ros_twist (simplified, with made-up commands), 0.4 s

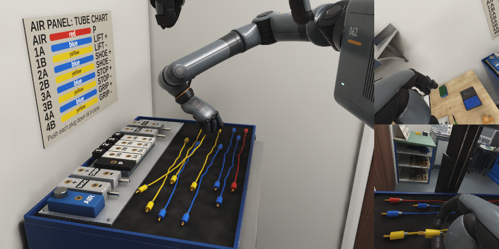R 395 -405 36, -21 -34 -92, -75 66 -8, 1, tips 17 34 107, 25 57 109, 6 44 68, -13 41 60. L 420 331 442, 0 0 -100, -100 0 0, 96, tips 17 13 122, 29 -106 123, 6 -107 125, -18 -107 121. Base. Camera 460 652 453, 1 -94 -35, -100 -1 0

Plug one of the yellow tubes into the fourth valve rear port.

right_twist: {linear: {x: 0.132, y: -0.058, z: -0.006}, angular: {x: -0.02, y: 0.00, z: 0.02}}
right_gripper: {position: 0.000}
right_thumb: {thumb_x: 0.000, thumb_y: 0.000, thumb_z: 0.000}
right_index: {index_x: 0.000, index_y: 0.000, index_z: 0.000}
right_middle: {middle_x: 0.000, middle_y: 0.000, middle_z: 0.000}
right_ring: {ring_x: 0.000, ring_y: 0.000, ring_z: 0.000}
left_twist: {linear: {x: 0.000, y: 0.000, z: 0.000}, angular: {x: 0.00, y: 0.00, z: 0.00}}
left_gripper: {position: 0.096}
left_thumb: {thumb_x: 0.000, thumb_y: 0.000, thumb_z: 0.000}
left_index: {index_x: 0.000, index_y: 0.000, index_z: 0.000}
left_middle: {middle_x: 0.000, middle_y: 0.000, middle_z: 0.000}
left_ring: {ring_x: 0.000, ring_y: 0.000, ring_z: 0.000}
cmd_vel: {linear: {x: 0.000, y: 0.000}, angular: {z: 0.000}}
